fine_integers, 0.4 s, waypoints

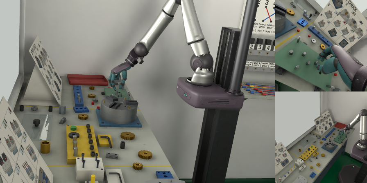R 435 -187 68, 0 0 -100, 100 0 0, 17, tips 15 31 124, 24 63 126, 6 63 126, -10 40 65, -22 40 58. Base. Camera 830 1627 631, -26 -92 -30, -97 23 11
43494,-18665,6814,-22171,-22255,-38,1706,1537,3089,12444,2378,6297,12579,590,6294,12564,-998,4047,6515,-2189,3989,5777,0,0,0

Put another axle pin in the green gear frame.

44538,-18284,8362,-22169,-22260,-35,2055,1535,2875,12445,2378,6398,12579,591,6503,12565,-998,4051,6580,-2177,3987,5890,-1,1,0
